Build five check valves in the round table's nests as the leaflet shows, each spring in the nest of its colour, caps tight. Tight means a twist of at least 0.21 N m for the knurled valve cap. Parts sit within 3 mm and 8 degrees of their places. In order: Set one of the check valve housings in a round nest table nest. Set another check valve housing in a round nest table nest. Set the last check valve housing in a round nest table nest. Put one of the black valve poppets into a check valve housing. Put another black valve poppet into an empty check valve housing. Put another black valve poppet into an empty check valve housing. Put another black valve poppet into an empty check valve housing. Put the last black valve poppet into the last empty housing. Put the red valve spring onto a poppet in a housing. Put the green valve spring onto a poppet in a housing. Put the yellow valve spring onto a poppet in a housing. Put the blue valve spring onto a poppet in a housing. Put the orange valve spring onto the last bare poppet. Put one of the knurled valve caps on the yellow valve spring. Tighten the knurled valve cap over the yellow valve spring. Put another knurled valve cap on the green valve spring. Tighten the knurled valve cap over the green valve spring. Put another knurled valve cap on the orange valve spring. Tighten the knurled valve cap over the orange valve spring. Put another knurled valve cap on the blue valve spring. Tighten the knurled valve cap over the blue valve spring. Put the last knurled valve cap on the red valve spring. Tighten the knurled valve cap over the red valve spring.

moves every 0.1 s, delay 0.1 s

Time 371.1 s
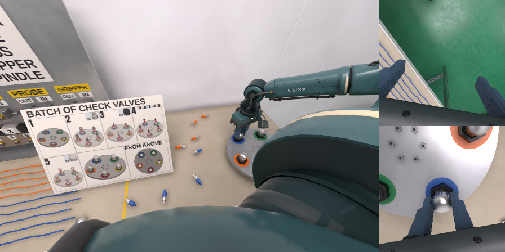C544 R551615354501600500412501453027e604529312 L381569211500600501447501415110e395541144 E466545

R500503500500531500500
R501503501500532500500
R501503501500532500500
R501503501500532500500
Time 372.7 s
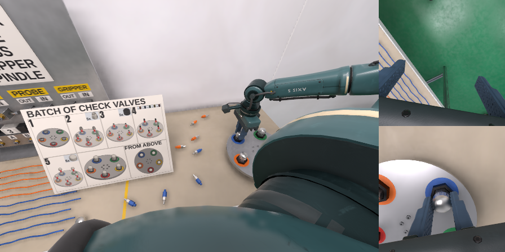C544 R551615354499600499485501599027e604528312 L381569211500600501447501415110e395541144 E466545

R501502500500531500500
R501502500500532500500
R501502500500533500500
R501503500500533500500
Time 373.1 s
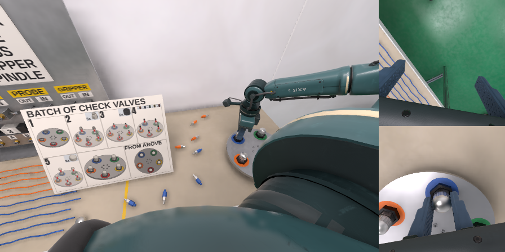C544 R551615354498600499532501595027e604528312 L381569211500600501447501415110e395541144 E466545

R501502500500531500500
R501502500499531500500
R501502500499532500500
R501503500500533499500
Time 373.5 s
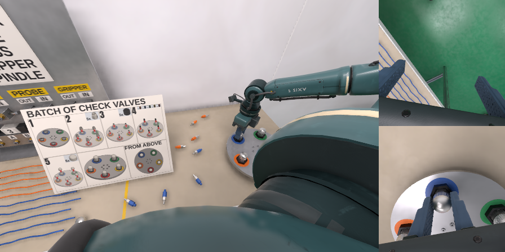C544 R551616354498600499571502570027e604528312 L381569211500600501447501415110e395541144 E466545

R501502500500532499500
R501502500500525500500
R501502500500512500500
R501502500500503500500
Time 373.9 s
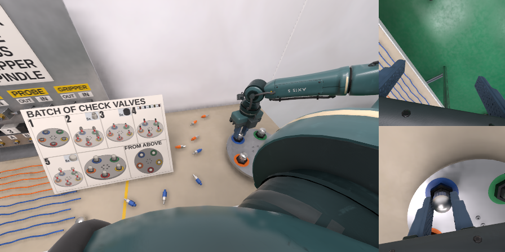C544 R551616354498600500592502538027e604529312 L381569211500600501447501415110e395541144 E466545

hold
hold
R501502500500502500500
R501502500500504500500
R501502500500505500500
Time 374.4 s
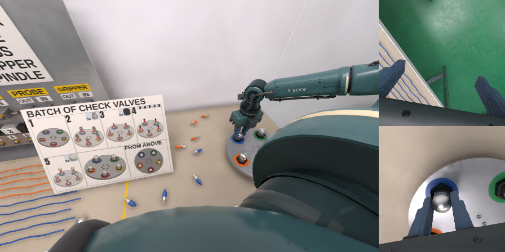C544 R551616354498600500594502534027e604529312 L381569211500600501447501415110e395541144 E466545

R501502500500505500500
R501502500500505500500
R501502500500505500500
R501502500500506499500
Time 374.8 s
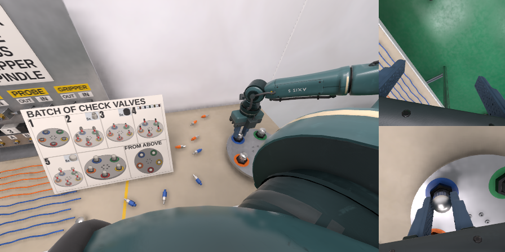C544 R551616354498600500596502527027e604528312 L381569211500600501447501415110e395541144 E466545

R501502500499506499500
R501502500499505500500
R501502500500505500500
R501502500500506500500
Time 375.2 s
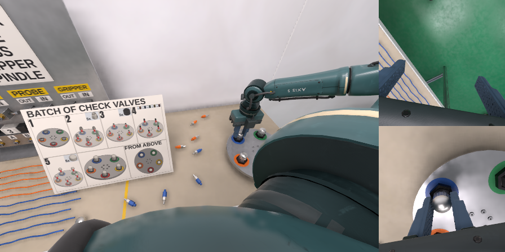C544 R551616354498600500598502519027e604529312 L381569211500600501447501415110e395541144 E466545

R501502500500505500500
R501502500500505500500
R501502500500505500500
R501502500500505500500
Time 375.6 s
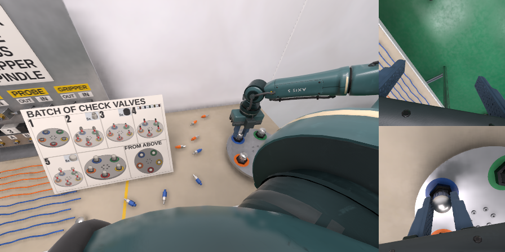C544 R551616354498600500599502513027e604529312 L381569211500600501447501415110e395541144 E466545

R501502500500506500500
R501502500500506500500
R501501500499505499500
R501501500499505499500
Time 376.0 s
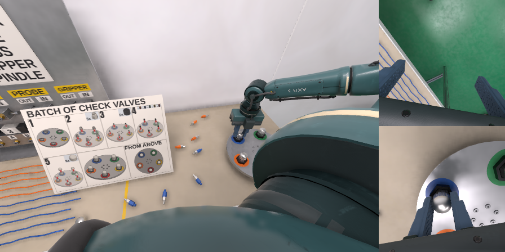C544 R551616354498600501600502504027e604528312 L381569211500600501447501415110e395541144 E466545

R500501500500505500500
R500501500500505500500
R501501500500506500500
R501501500500506500500
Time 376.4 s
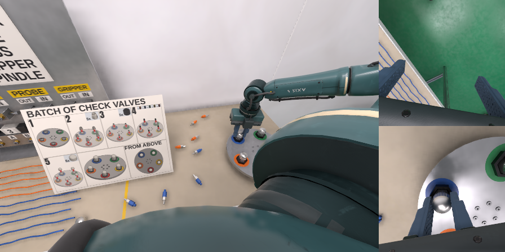C544 R551616354498600501600502496027e604529312 L381569211500600501447501415110e395541144 E466545

R500501500500506500500
hold
R500501500500503500500
R500501500500503500500
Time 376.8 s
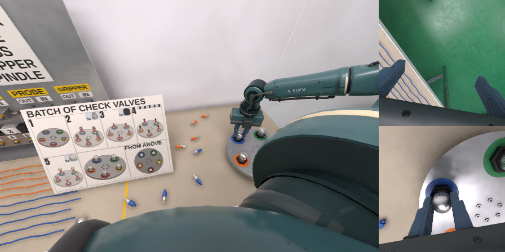C544 R551616354498600501599502489027e604529312 L381569211500600501447501415110e395541144 E466545

hold
R500501500500502500500
R500501500500503500500
hold
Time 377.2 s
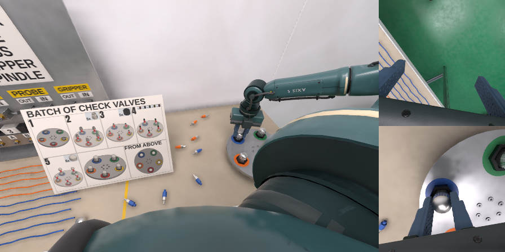C544 R551616354498600501599502486027e604529312 L381569211500600501447501415110e395541144 E466545

R500501500500502500500
R500501500500503500500
hold
R500501500500502500500
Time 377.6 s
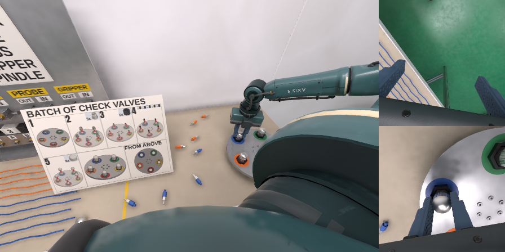C544 R551616354498600501599502484027e604529312 L381569211500600501447501415110e395541144 E466545

R500501500500503500500
hold
R500501500500503500500
hold
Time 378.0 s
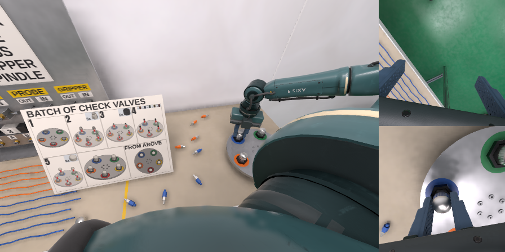C544 R551616354498600501598502481027e604529312 L381569211500600501447501415110e395541144 E466545

R500501500500503500500
hold
R500501500499502500500
R500500500500500500500
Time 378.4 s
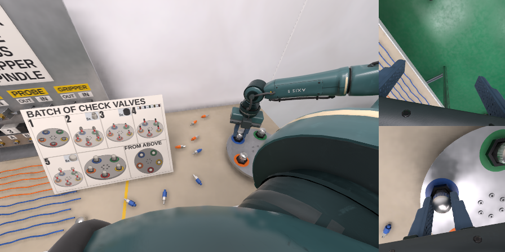C544 R551616354498600501598502478027e604529312 L381569211500600501447501415110e395541144 E466545

hold
hold
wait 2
R500500500500500500514
R500500500500500500509
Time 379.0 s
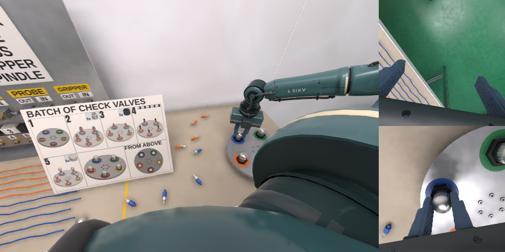C544 R551616354498600501598502478027e604529312 L381569211500600501447501415110e395541144 E466545

hold
hold
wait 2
R500496500
R500491500
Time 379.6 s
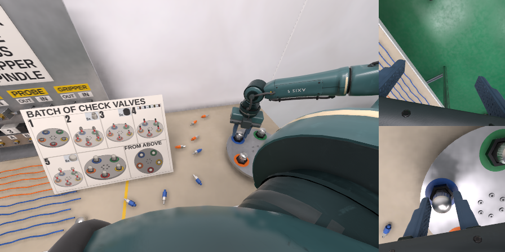C544 R551616354498600501598502478036e604529312 L381569211500600501447501415110e395541144 E466545

R500485500
R499482499
R497482497
R493484495500499500500
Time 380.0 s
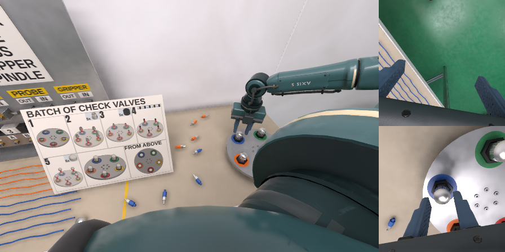C544 R550609353498600501598502478036e604525311 L381569211500600501447501415110e395541144 E466545

R486489489500493500500
R480495484500487500500
R474499479500484500500
R470501476499484500500
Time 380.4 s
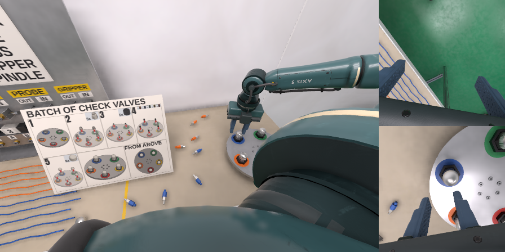C544 R544605348498600501600502491036e604525310 L381569211500600501447501415110e395541144 E466545

R468501474499484500500
R469501474500484500500
R469502475500484500500
R469503475500484500500
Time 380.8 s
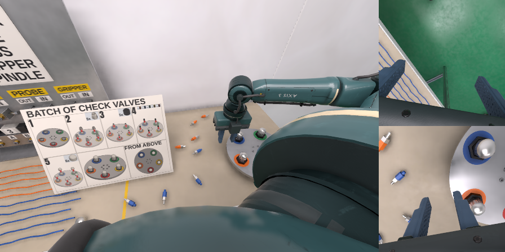C544 R532605338498600500599502513036e602541315 L381569211500600501447501415110e395541144 E466545

R468504476500484500500
R468505476500483500500
R469506476500483500500e468537513
R469508476500484500500e468525514
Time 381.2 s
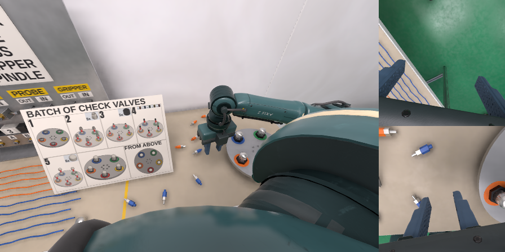C544 R518607327498600500593501537036e592564320 L381569211500600501447501415110e395541144 E466545

R469508476500484500500e467516516
R469508477500484500500e466511516
R470508477499484500500e465508516
R470508477499483500500e464505516
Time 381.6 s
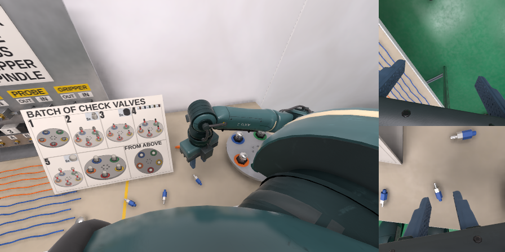C544 R503611316499600500579501561036e577573326 L381570211500600501447501415110e395541144 E466545

R470507478500483500500e462502516
R469506481500484500500e462498515
R467504483499484501500e460497512
R467503485499484501500e459496510
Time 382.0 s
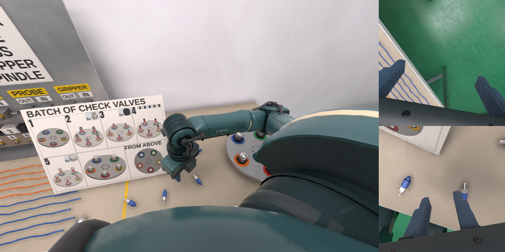C544 R490614307499600500561501579036e560574333 L381569211500600501447501415110e395541144 E466545

R467503485500484500500e458495508
R467502486500484500500e459498504
R467502487500484501500e461501500
R466502487500483501500e462502497
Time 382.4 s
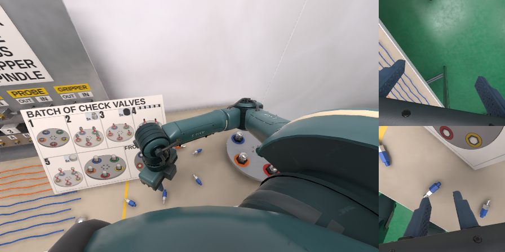C544 R477615301500600499543501590036e542573336 L381569211500600501447501415110e395541144 E466545

R466502486500484500500
R466502486500484500500
R466502486500483500500
R466502487500483501500
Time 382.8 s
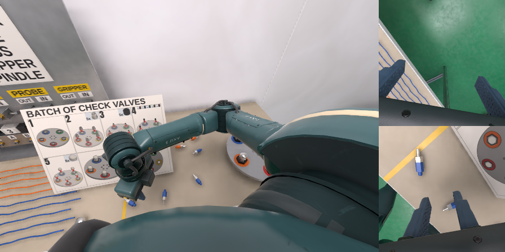C544 R462616296500600499520501598036e525573334 L381569211500600501447501415110e395541144 E466545

R466502486500484501500
R467503486499484500500
R467502486499484500500
R467502486500484501500
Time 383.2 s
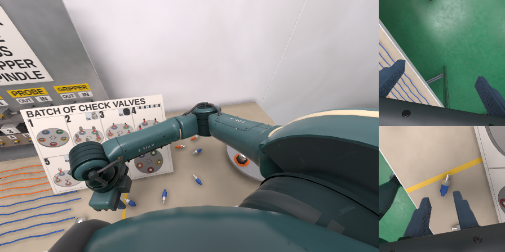C544 R448617290500600499495501600036e510572330 L381569211500600501447501415110e395541144 E466545

R467502486500484501500
R466502486500484501500
R467502487500484500500
R468502487500484500500
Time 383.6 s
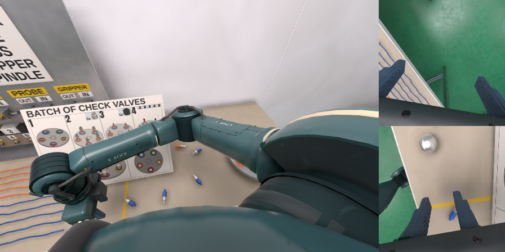C544 R431618283501600498467502595036e497569322 L381569211500600501447501415110e395541144 E466545

R472503489500486501500
R477506491500488501500
R482509493500491501500
R485510495500494501500
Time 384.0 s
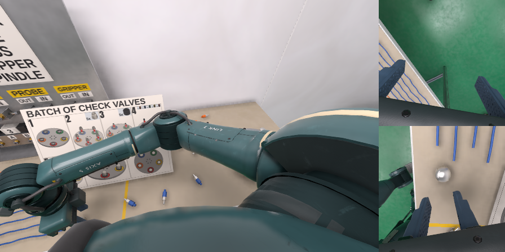C544 R421619279501600499450502587036e486566314 L381569211500600501447501415110e395541144 E466545

R489509496500496500500
R492507497500497500500
hold
R499501499
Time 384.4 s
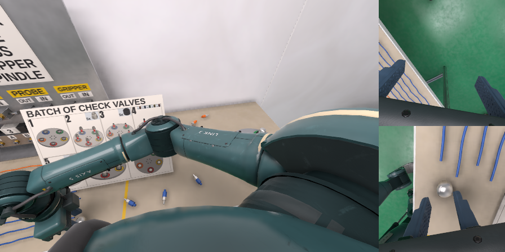C544 R415623277501600499444502583036e483566309 L381569211500600501447501415110e395541144 E466545

hold
R500500500
hold
R499501501500502500500
R499502501500505500500
R498503501500508501500
